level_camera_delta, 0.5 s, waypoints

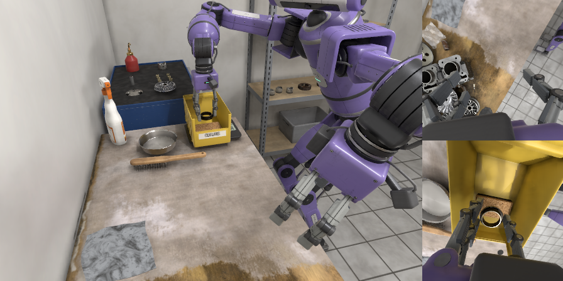R -36 476 977, 0 100 0, 98 0 21, 54. L 155 361 349, -30 93 23, 60 0 80, 128. Camera 592, -2 53 85, 100 3 0

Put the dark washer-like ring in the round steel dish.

R453431481500499500490 L501500500500500500500
